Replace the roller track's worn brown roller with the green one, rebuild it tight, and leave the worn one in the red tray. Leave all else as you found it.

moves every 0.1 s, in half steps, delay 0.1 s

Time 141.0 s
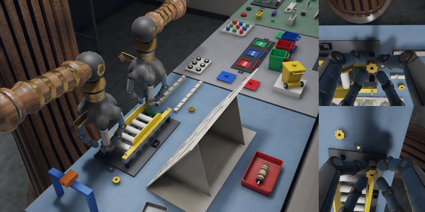C539 R451686437500600499448501586037t500472679i528500679m500528679r472500678e404582352 L486686491500600500459500591036t500528679i528500678m500472679r472500679e514625591

R498498500502392500500 L496500501500392498500
R500498500502394500500e585412502 L498500502500392500500
R498500502500394500500r498502501 L498500502500394500500
R498500502500392500500 L498498500502394498500
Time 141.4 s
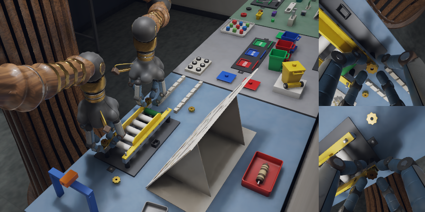C539 R451686438501600500400501509037t500472679i528500679m500528679r472500678e425562353 L486686491499600499402500520036t500528679i528501678m500472679r472500679e491638594

R498498500500392502500 L498500500502394498500i501499501e409542483
R498498500500398502500 L498500500500398498500
R498498500500404500500e570438539 L498498500500402500500
R498498500500406500500t500505500i496500500m500495500r505500500e538468525 L498498502502406500500t500495500i495500500m500505500r506500500
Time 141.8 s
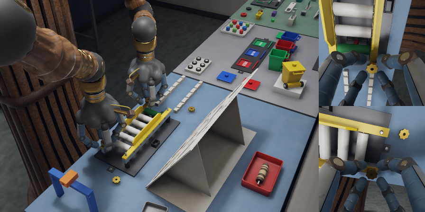C539 R451686437501600500418500443037t500472679i528500679m500528679r472500679e444546361 L486686491500600499412499453036t500528679i528500679m500472679r472500679e473645591

R498498500500406500500e511488508 L498500500502408500500e468514486
R498500500500418500500t500505500i495500500m500495500r505500500e502496502 L496500501500420498500t500495500i495500500m500505500r506500500e457514484
R498500500500456500500t500505500i495500500m500495500r505500500e498500498 L498498500500454498500t500495500i495500500m500506500r506500500
R498500502500488500500t500505500i495500500m500495500r505500500 L498498500t500495500i495500500m500505500r506500500
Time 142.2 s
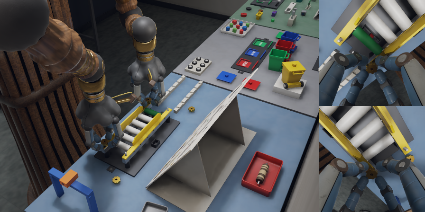C539 R451686437501600500461500408026t500478679i523500679m500523679r477500679e446544362 L486686491500600500451500413025t500522679i523500679m500478679r478500680e464648589

Rt500503500i495500500m500495500r505500500 Lt500495500i494500500m500506500r502500499
Rt500499500i499500500m500495500r505500500 Lt500499500i497500500m499501499
R500498500500514500500t500503499i497500499m500497499r503500499 L500500500500514500500t500495497i493500496m499508495r509500495
R498500500500556500500t500508496i491500495m500491495r509500495 L498500500500556500500t500491494i487500492m499515491r517500492
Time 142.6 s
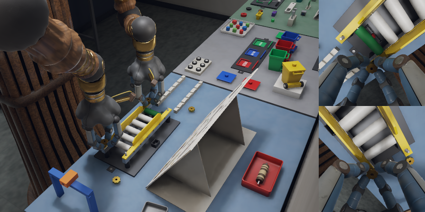C539 R451686437500600500458500409022t500479680i521500679m500520680r480500680e445545362 L486686491500600500447500415021t500520680i520500680m500479680r479500680e465647588

R498500500500594500500t500513494i484500492m500485491r515500491e417570455 L498500502500594500500t500487493i483500490m500520489r522500489e550492509
R498500500500608500500t500513493i482500490m499482489r518499489 L498500502500608500500
R498500500500608500500r517498490 L498498500500608500500m502518490r520498489
R498500500500608500500i484501491e400588476 L498498500500608500500e574470510
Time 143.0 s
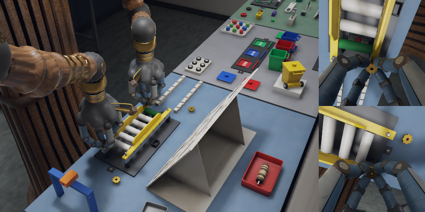C539 R451686437500600500403500475018t500481679i519499678m501519678r481501679e426562353 L486686491501600500401501487019t500519679i519499678m499480679r481501679e479644591

R498498500500608498500 L498498502500608500500
R498498500500608498500 L498498502500608500500
R498500502498608500500 L500498500500608500500e593454503
R498498500498608500500 L500498500498608502500i484502490
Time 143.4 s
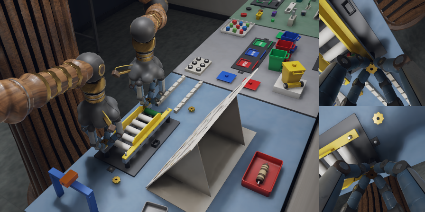C539 R451686438500600500411500546018t500481679i519500678m500519679r481501679e404582352 L486686491501600501418501557019t500519679i519499678m500480679r481500679e499634593

R498498500500608500500e409592527 L500498500498606502500
R498500500500606500500r518497489 L498498500500606500500
R498498500500606500500e418592548 L498498500500608500500
R498498500498608500500 L500498500500608502500
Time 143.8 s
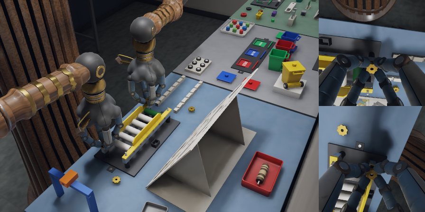C539 R451686437500600501485499599018t500481679i519500678m500519679r481501678e383602360 L486686492501600500497500600019t500519679i519500678m500481679r481501679e521619589

R498498500498608500500 L498498500500608502500
R498498500498608500500e432584574 L498498500498608502500t500488493i484501491r519497489
R498498500500608500500 L498498500498608502500
R498498500500608500500 L498498500500608500500
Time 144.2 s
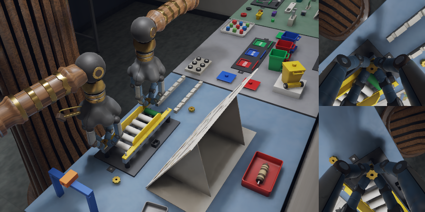C539 R452686437500600501555499583018t500481679i519500678m500519679r481501678e367621376 L486686491501600500565500576019t500519679i519500678m500481679r481500679e540600578

R498498500498606500500i484501491m498482490r517496490e452572592 L498498500500608500500e560414437
R498498500498606500500 L498498500500608502500
R498498500498608500500e467558596 L498498500500606502500
R498498500498608500500 L498498500500606502500
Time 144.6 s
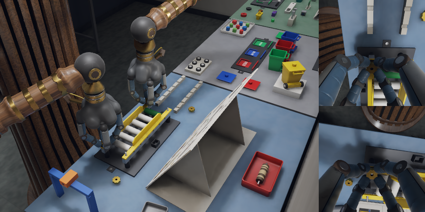C539 R452686437500600501600500504018t500481679i519500678m500519679r481500678e357635396 L486686491501600500600499493019t500519679i519501678m501481679r481500679e552580562

R498498500498608500500e481546594 L498498500500608500500
R498498500500608500500 L498498500500608500500
R498498500500606500500e491532582 L498498500502606500500
R498498500498600500500 L498498500502600500500
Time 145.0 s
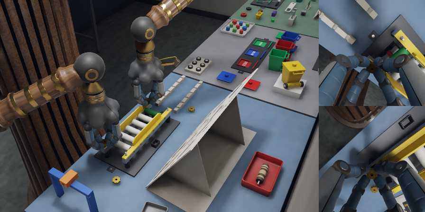C539 R451686437500600501577500437018t500481679i519500678m500519679r481500678e353643416 L486686491501600500569499428019t500519679i519501678m501481679r481500679e557561542

R498498500498596500500t500510495i487501493m498486492r514498493e501516546 L498498500500596502500t500490495i486501493m500514493r515498493
R498498500500594500500t500504498i495501497m499495497r505499497e503508520 L498498502500594502500t500496498i495500497m500505497r506499497
R498498500500592500500t500500499i501500500m500501500r499500500e503504504 L498498502500592500500t500501500i501500500m500499500r499500500
R498498500500538500500t500499500i501500500m500501500e505496481 L498498500500538500500t500501500
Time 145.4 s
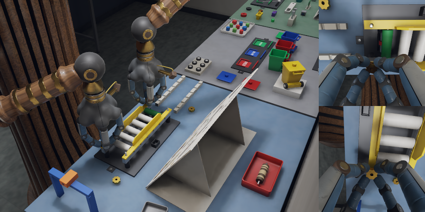C539 R451686437500600500515500401020t500480679i520500678m500520679r480500679e353645422 L486686491500600499503499400021t500520679i521500678m501479679r480500679e555545524

R498498502500456500500t500499500i502500500m500502500r499500500 L498498500502456500500t500502500i501500500m500499500r498500500
R498500502500404500500t500499500i502501500m500503500r498500500 L500500502500406500500t500502499i501500499m500499499
R498500502500390500500t500496500i505500500m500505500r495500500e513468419 L501500504500392500500t500505499i504500499m499496499r494500499
R498498502500388498500t500493499i507500500m500507500r493500500 L498500502500390500500t500506500i508499499m498493499r493500499
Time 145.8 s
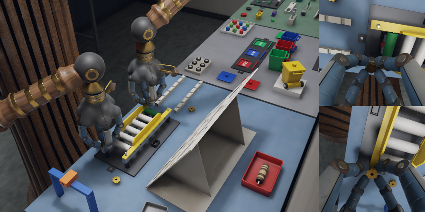C539 R451686437500600500564500423026t500477679i524501679m500523679r478500679e355640407 L486686491500600500555500416026t500523678i523501678m501477678r478500679e557556538

R498498502500390498500i506499500e524458410 L498500502500390498500t500505501i506499501m499494501
R498500500500392500500t500497500i503500500 L498500500500390498500t500503501i503500501m499497501
R498500500500392500500e539446408 L498500500498392498500i500500501
R500500500502392500500 L498502500500392498500
